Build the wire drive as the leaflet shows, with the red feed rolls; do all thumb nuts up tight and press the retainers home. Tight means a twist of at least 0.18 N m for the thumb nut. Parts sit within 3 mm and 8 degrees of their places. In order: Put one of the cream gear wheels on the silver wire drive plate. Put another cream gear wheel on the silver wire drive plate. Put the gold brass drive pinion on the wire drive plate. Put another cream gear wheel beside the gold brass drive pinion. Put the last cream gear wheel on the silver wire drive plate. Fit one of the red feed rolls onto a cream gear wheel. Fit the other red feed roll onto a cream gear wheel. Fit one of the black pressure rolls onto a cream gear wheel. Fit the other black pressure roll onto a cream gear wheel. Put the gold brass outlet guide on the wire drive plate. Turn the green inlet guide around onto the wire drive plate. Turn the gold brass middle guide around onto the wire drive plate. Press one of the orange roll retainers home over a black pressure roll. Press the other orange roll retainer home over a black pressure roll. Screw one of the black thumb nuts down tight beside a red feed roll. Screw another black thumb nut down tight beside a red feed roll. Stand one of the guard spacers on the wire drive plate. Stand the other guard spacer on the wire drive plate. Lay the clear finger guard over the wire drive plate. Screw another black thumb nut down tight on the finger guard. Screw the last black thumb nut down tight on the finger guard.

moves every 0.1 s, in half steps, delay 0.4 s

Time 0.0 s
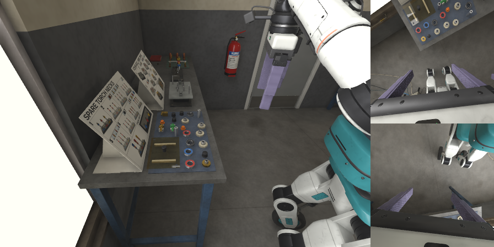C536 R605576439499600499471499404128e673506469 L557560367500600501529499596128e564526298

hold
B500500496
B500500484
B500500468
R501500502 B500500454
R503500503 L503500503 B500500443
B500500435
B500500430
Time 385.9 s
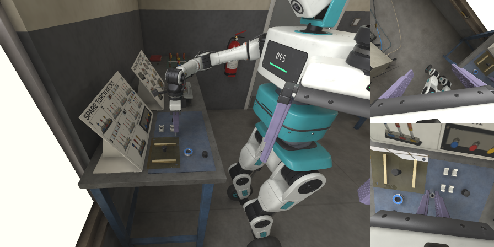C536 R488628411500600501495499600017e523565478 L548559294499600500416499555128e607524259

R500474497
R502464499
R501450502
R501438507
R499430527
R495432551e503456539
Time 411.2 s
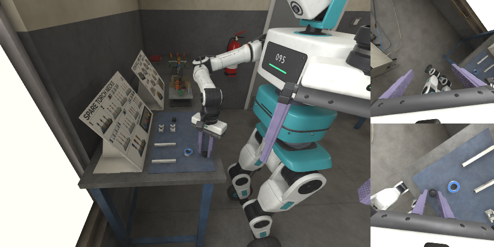C536 R521633376499600501420499561032e519564452 L548559294499600500416499555128e607525259

hold
hold
hold
R500500500500500500492
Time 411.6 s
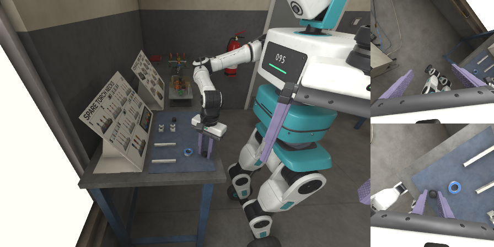C536 R521635376499600501420498561032e519565452 L548559294499600500416499555128e607525259

R500500500500500500492
hold
hold
R500500500500500500492
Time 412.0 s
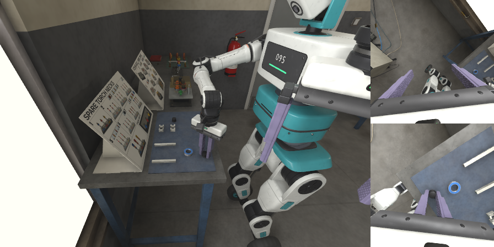C536 R521635376499600501420498560022e519565452 L548559294499600500416499555128e607525259

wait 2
R500494500
R500486500
R497474500
R497464500500496500500
R498452501500492500500
R501442507500490500500
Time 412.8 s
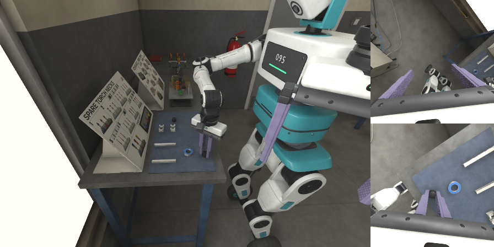C536 R521634376499600501420498560022e519565452 L548559294499600500416499555128e607525259

R499438527500484500500
R496442552502478499500
R491456577500476497500
R486472594502474499500
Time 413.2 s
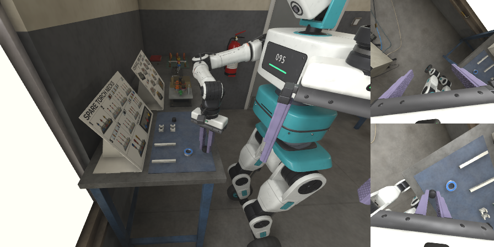C536 R520625377499600501418498557022e518561452 L548559294499600500416499555128e607525259

R487478598502474499500
R488478595502474499500
R488476595502474499500
R486476597502474499500
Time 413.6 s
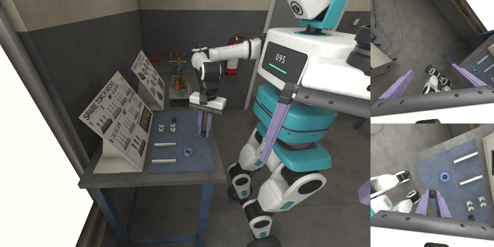C536 R519614390499600500410499543022e517555462 L548559294499600500416499555128e607525259

R489478597502476499500
R490478596502476499500
R489478594502474499500
R488476593501474502500
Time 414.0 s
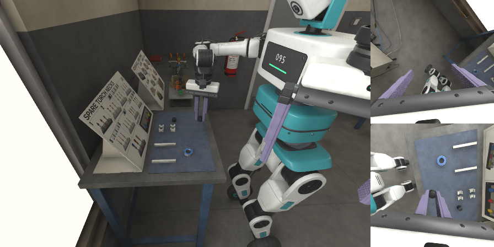C536 R516609411499600500403499524022e522551483 L548559294499600500416499555128e607525259

R488476595501474502500
R486478597502474499500
R488480595502474499500
R488480595502474499500
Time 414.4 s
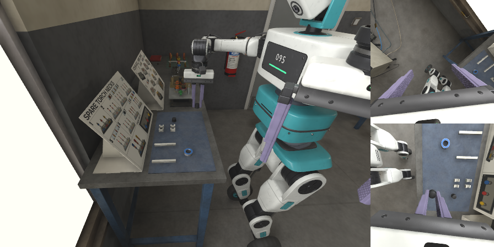C536 R513604432499600500400499505022e532548502 L548559294499600500416499555128e607525259

R489480594502474499500
R486482594501474502500e559482537
R485488595501472502500
R485492595500470500500
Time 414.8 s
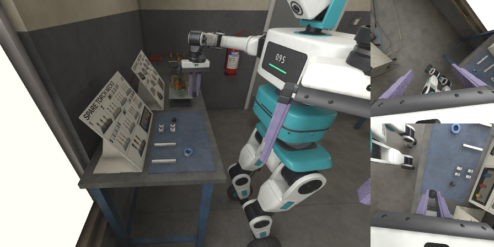C536 R511599453499600500401499485022e545546516 L548559294499600500416499555128e607525259

R488496587502472499500
R491500574503476500500
R494500559503480500500
R497502547501484502500
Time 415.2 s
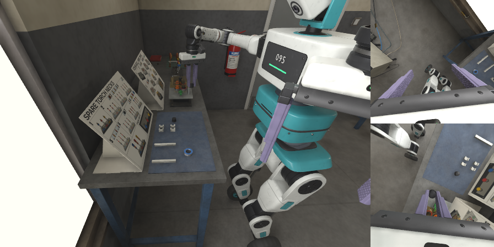C536 R507596473499600499406498465022e559543524 L548559294499600500416499555128e607525259

R499510534500488500500
R501518523
R500520510501498502500
R500514503
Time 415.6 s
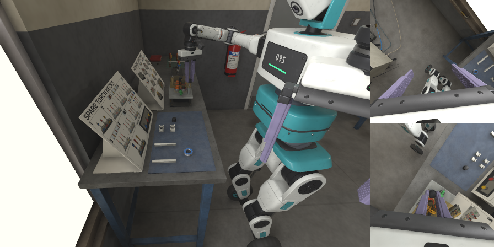C536 R506596489499600499414499450022e567542528 L548559294499600500416499555128e607525259

R500506500
hold
hold
R499504498
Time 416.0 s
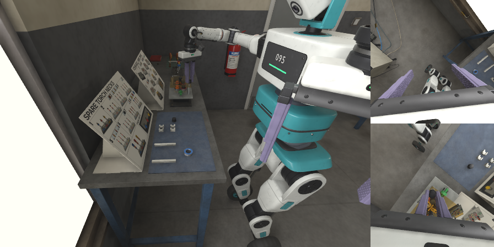C536 R506599493498600500416499446022e570542529 L548559294499600500416499555128e607525259

R499506498
R499506498
R499504498
R500504500
hold
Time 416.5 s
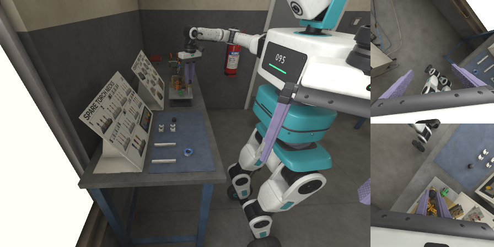C536 R505600493498600500416498446022e571542529 L548559294499600500416499555128e607525259

R498504501
R497504500
R500506500
R500506500
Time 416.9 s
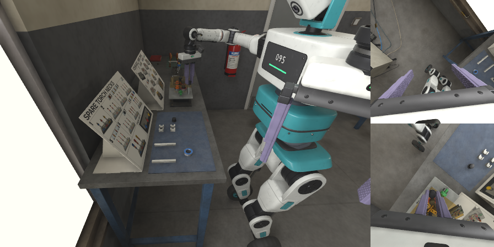C536 R505601492498600500416498446022e570543529 L548559294499600500416499555128e607525259

R500504500
R500504500
hold
hold
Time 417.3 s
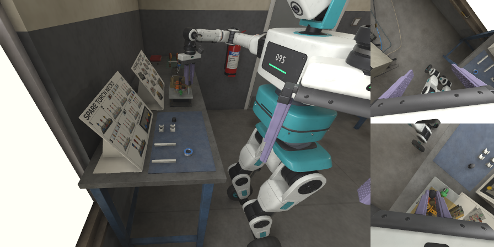C536 R505602493498600500416499446022e570543529 L548559294499600500416499555128e607525259

R500504500499514498500
R500504500499532498500
R499504498500554500500
R499504498500574500500
R499504498500590500500
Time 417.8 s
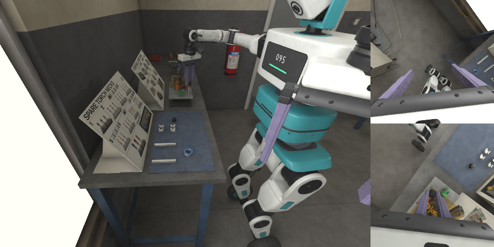C536 R505603493498600500415499447022e570543529 L548559294499600500416499555128e607525259

R500504500500600500500
R499504498500604500500
R499504498500606500500
R499504498500606500500e501494502
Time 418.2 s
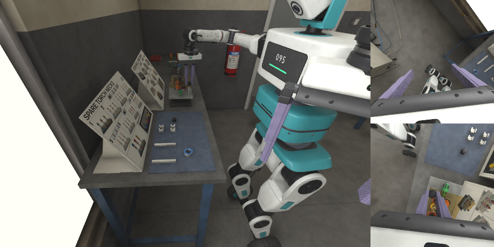C536 R505603493499600500401499489022e570543529 L548559294499600500416499555128e607525259

R500504497500606500500
R500504497498606501500
R500502497498604501500
R499502498500604500500
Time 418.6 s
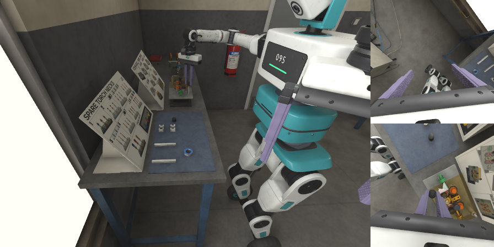C536 R505603492499600501422499562022e570543529 L548559294499600500416499555128e607525259

R499502498500606500500
R499502498500606500500
R499502498500606500500
R499502498500604500500
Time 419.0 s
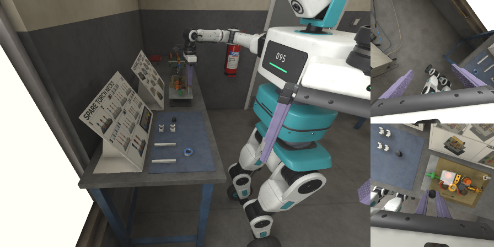C536 R505603492500600501488499599022e570542529 L548559294499600500416499555128e607524259

R500502500500604500500
R500502500500604500500
R500502500500604500500
R500502500500604500500
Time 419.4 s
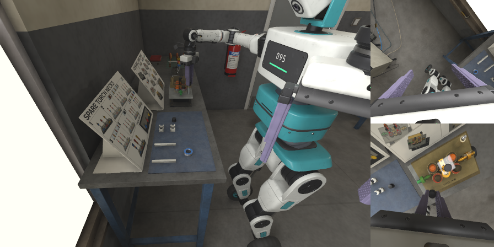C536 R505603492501600501563499578022e570543529 L548559294499600500416499555128e607524259

R500502500500602500500
R500502500500590500500
R500502500500574500500
R500502500500556500500
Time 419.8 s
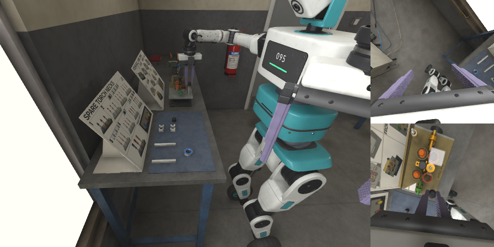C536 R505603492501600500599499511022e570543529 L548559294499600500416499555128e607524259

R500502500500538500500
R500502500500520500500
hold
hold
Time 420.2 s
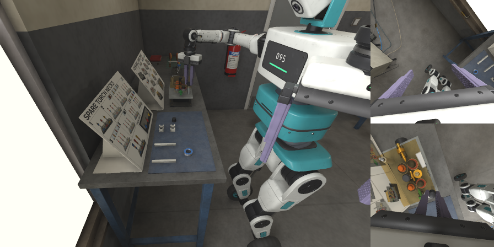C536 R505603493501600499587499451022e570543529 L548559294499600500416499555128e607524259

R500498500
R500496500500500500515
R500496500500500500507
hold
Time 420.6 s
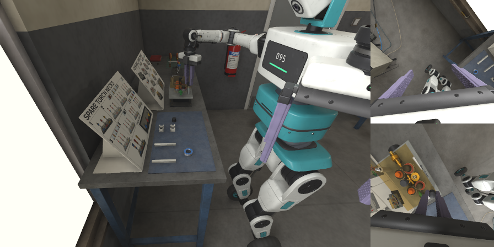C536 R505603493501600499580499439022e570543529 L548559294499600500416499555128e607524259

hold
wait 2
R500502500500496500500
R500502500500484500500
R500500500500468500500
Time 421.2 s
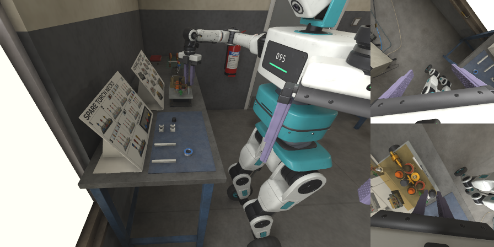C536 R505602493501600499579499439029e570543529 L548559294499600500416499555128e607524259

R500500500500446500500
R500500500500428500500
R500500500500414500500
R500500500500402500500
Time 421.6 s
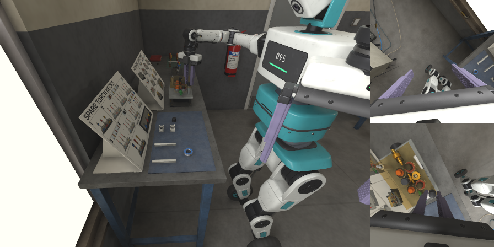C536 R505602493501600499584499446029e570543529 L548559294499600500416499555128e607524259

R500500500500398500500
R500500500500396500500
R500500500500396500500
R500500500500396500500
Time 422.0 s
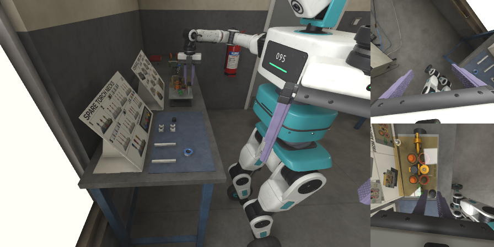C536 R505602492501600500600499501029e570543529 L548559294499600500416499555128e607524259

R500500500500396500500
R500502500500398500500
R500500500500398500500
R500500500500396500500
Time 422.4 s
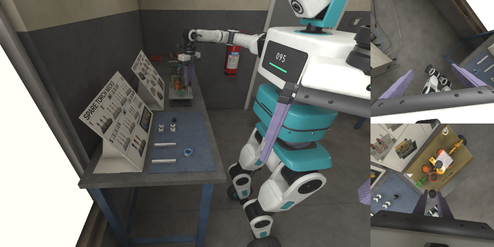C536 R505602492501600501571499571029e570544529 L548559294499600500416499555128e607524259

R500500500500396500500
R497500500498396501500
R497500500498396501500
R500500500500398500500
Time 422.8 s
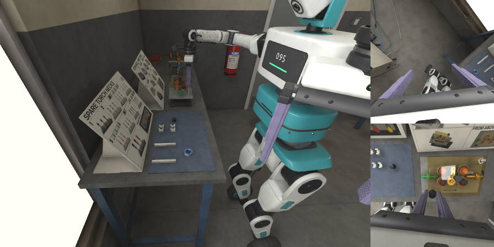C536 R505602492501600501501499600029e570544529 L548559294499600500416499555128e607524259

R503500500500398500500e501492502
R503500500500396500500
R500500500500396500500
R500502500500396500500
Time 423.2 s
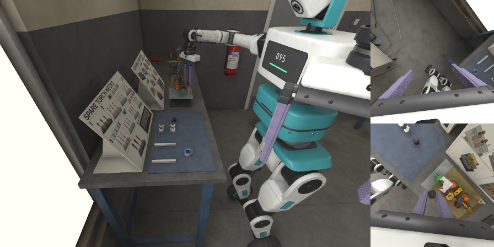C536 R505602492499600501430499571029e570544529 L548559294499600500416499555128e607524259

R500500500500398500500
R500498500500398500500
R500500500500396500500
R500502500500396500500
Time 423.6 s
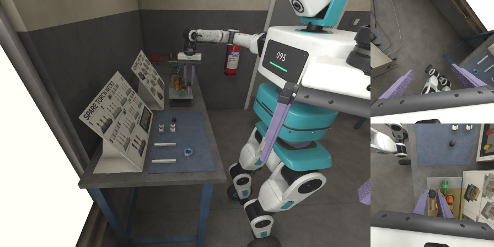C536 R505602492499600500400499501029e570543529 L548559294499600500416499555128e608524259

R500500500500396500500
R499498498500400500500
R499500498500412500500
R500500500500426500500
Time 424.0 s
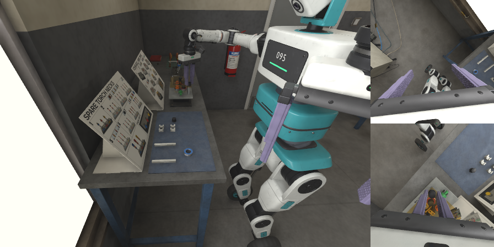C536 R505602492499600499428499431029e570543529 L548559294499600500416499555128e608524259

R501500502500444500500
R501500502500462500500
R500500500500480500500
hold
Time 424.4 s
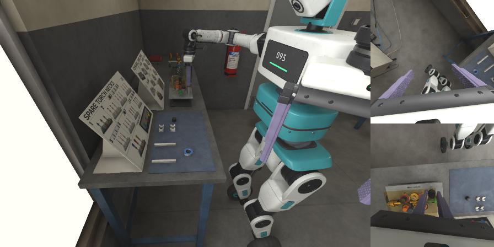C536 R505602492500600498490498401029e570544529 L548559294499600500416499555128e608524259

hold
R500500500501502502492
hold
R500500500500500500500
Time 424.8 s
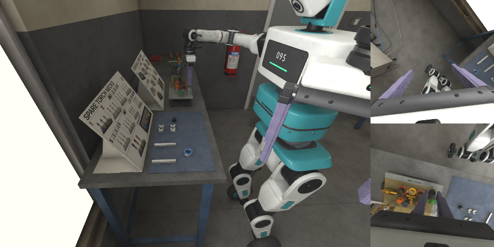C536 R505602492500600498514498401029e570544529 L548559294499600500416499555128e608524259

R499500498499500498492
hold
R499500498500500500500
hold
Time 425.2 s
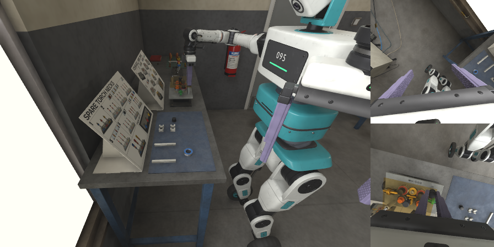C536 R505602493499600499513499401022e570544529 L548559294499600500416499555128e608524259

hold
R500502500500514500500
R500502500500534500500
R500502500500554500500
R502502499500572500500
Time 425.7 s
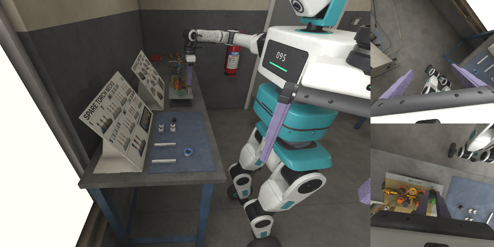C536 R505602493500600499514499401022e570544529 L548559294499600500416499555128e608524259

R502502499500588500500
R502504499500598500500
R502504499500602500500
R500504497500602500500
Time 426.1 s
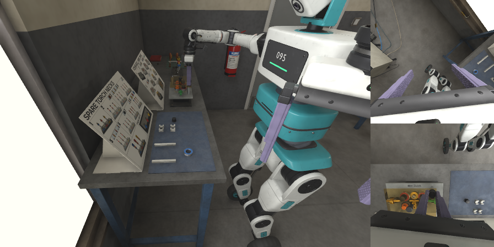C536 R505602493500600499483499401022e570544529 L548559294499600500416499555128e608524259

R500502497500604500500
R500502497500604500500
R500502497500602500500
R500502497500602500500
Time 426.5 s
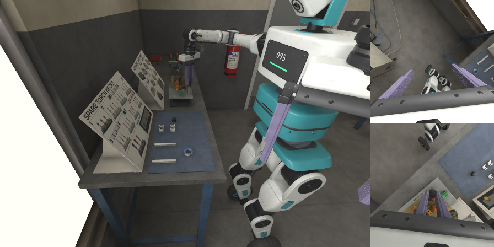C536 R505602493499600500421499438022e570544529 L548559294499600500416499555128e608524259

R500502497500604500500
R500502497500604500500
R500502497500604500500
R497502497500604500500
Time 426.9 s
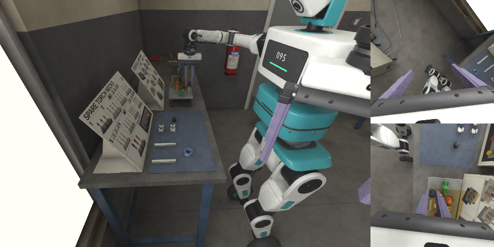C536 R505602493499600501401499511022e570544529 L548559294499600500416499555128e608524259

R497502497500602500500
R497502497501602502500
R499502498501604502500
R499502498498604501500e501492502
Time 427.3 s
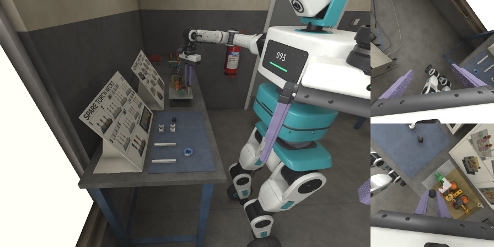C536 R505602492500600501438499578022e570545529 L548559294499600500416499555128e608524259

R499502498500604500500
R499502498501604502500
R497502500501604502500
R497500500500604500500
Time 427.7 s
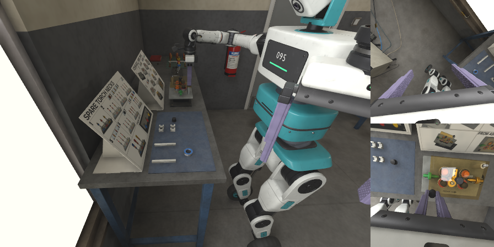C536 R505602492501600501510499599022e570545529 L548559294499600500416499555128e608524259

R497500500500604500500
R497500500500602500500
R498500501500602500500
R498500501500602500500
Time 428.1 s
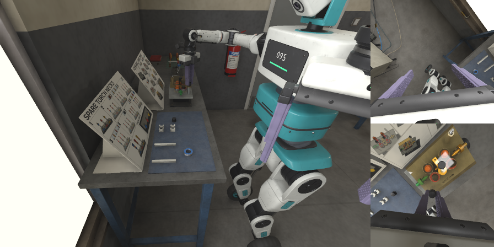C536 R505603492501600501577498563022e570544529 L548559294499600500416499555128e608524259

R500500500500590500500
R500502500500574500500
R500502500500556500500
R500502500500538500500
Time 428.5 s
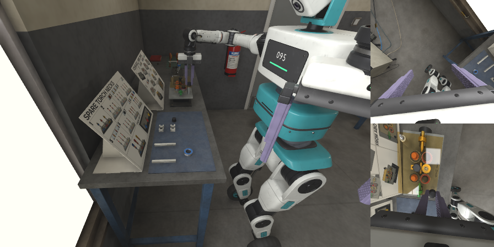C536 R505603492501600500600499492022e570544529 L548559294499600500416499555128e608524259

R500502500500520500500
hold
hold
R500500500
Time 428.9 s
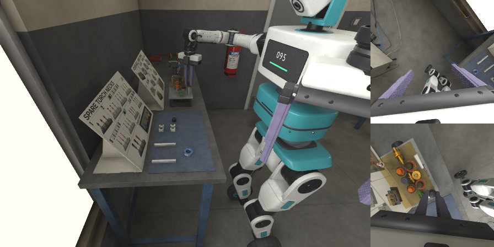C536 R505603492501600499583499444022e570544529 L548559294499600500416499555128e608524259

R500500500500500500514
R500500500500500500507
hold
hold
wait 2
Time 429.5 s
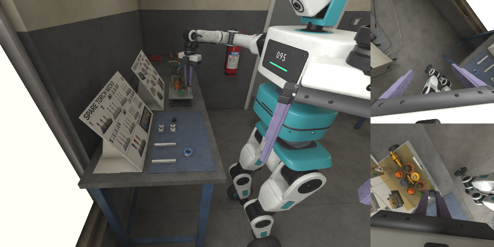C536 R505603493501600499580499439022e570545529 L548559294499600500416499555128e608524259

R500500500500496500500
R500500500500484500500
R500500500500468500500
R500500500500448500500
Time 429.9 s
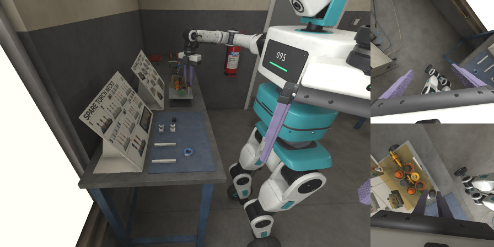C536 R505603492501600499580499439029e570545529 L548559294499600500416499555128e608524259

R500500500500428500500
R500502500500412500500
R500502500500402500500
R500500500500398500500
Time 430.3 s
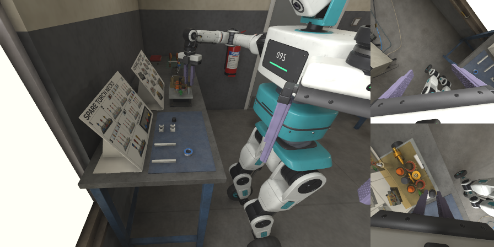C536 R505603492501600499587499450029e570545529 L548559294499600500416499555128e608524259

R500500500500396500500
R500500500500396500500e500492503
R500500500500398500500
R498498501498398501500
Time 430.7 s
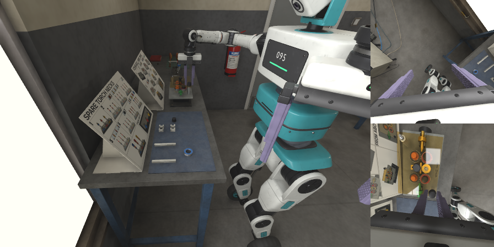C536 R505603492501600500599499511029e570545529 L548559294499600500416499555128e608524259

R500500500500396500500
R500500500500396500500
R500500500500396500500
R500500500500398500500
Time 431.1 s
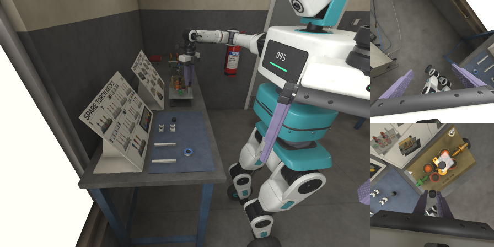C536 R505603492501600501563498577029e570544529 L548559294499600500416499555128e608524259

R500500500500398500500
R502500499500396500500
R500500500500396500500
R500498500500396500500
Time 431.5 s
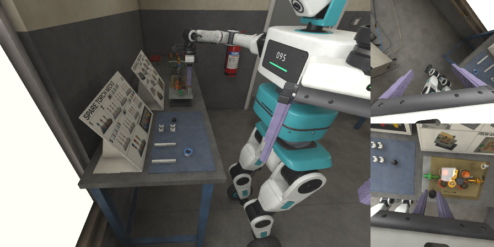C536 R505603492500600501490499600029e570544529 L548559294499600500416499555128e608524259

R500498500500396500500
R500500500500396500500
R500500500500398500500
R500500500500398500500
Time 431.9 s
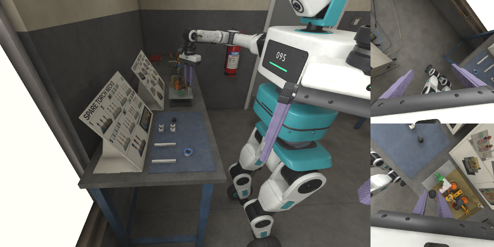C536 R505603492499600501423499564029e570544529 L548559294499600500416499555128e608524259

R500500500500396500500
R500502500500396500500
R500502500502396499500
R500500500502396499500
